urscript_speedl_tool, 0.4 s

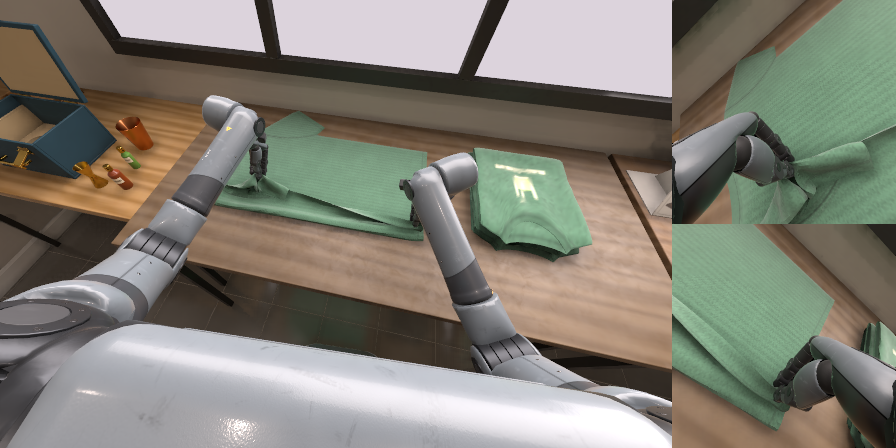R 224 577 377, -7 94 -34, 20 34 92, 0, tips 16 37 125, 24 51 125, 6 52 125, -13 48 121. L -237 563 542, -7 94 -34, -20 -35 -92, 0, tips 16 -38 125, 24 -52 125, 6 -52 125, -13 -48 121. Base. Head 8 58. Camera 615, 0 85 53, 100 0 0

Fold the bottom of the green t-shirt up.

speedl(in_tool([0.000, 0.020, 0.008, 0.19, 0.00, 0.00]), a=5) # right
rq_move(255) # right
set_thumb([0.000, 0.000, 0.000]) # right
set_index([0.000, 0.000, 0.000]) # right
set_middle([0.000, 0.000, 0.000]) # right
set_ring([0.000, 0.000, 0.000]) # right
speedl(in_tool([-0.001, -0.049, 0.026, -0.20, 0.00, 0.00]), a=5) # left
rq_move(255) # left
set_thumb([0.000, 0.000, 0.000]) # left
set_index([0.000, 0.000, 0.000]) # left
set_middle([0.000, 0.000, 0.000]) # left
set_ring([0.000, 0.000, 0.000]) # left
set_base([0.000, 0.000, 0.000])
set_head([0.00, 0.00])
